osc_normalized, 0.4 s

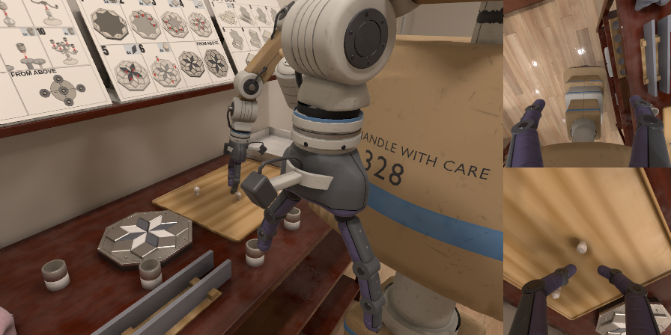R -24 -585 822, 13 -8 -99, 47 88 -1, 32, tips 0 -25 146, 0 24 147. L 283 -31 1032, 0 0 -100, 0 -100 0, 126, tips 0 75 146, 0 -74 147. Base. Camera 513 140 1276, -59 -70 -40, -77 64 1

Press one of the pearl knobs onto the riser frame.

[-0.126, 0.008, -0.114, 0.020, 0.011, 0.120, 0.50, 0.000, 0.000, 0.000, 0.000, 0.000, 0.000, 0.000, 0.000, 0.000, 0.000, 0.000, 0.000, -1.00, 0.000, 0.000, 0.000, 0.000, 0.000, 0.000, 0.000, 0.000, 0.000]
